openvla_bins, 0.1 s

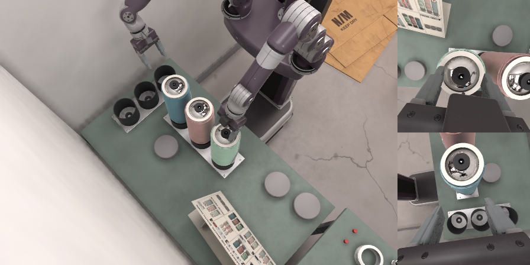R -175 -297 1329, 33 59 73, -71 67 -22, 72. L 98 -10 1234, -19 50 85, -62 -73 29, 68. Base. Camera 1574, -4 -35 -94

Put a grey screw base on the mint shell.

131 131 127 128 128 128 195 127 124 127 128 130 138 191 128 128 128
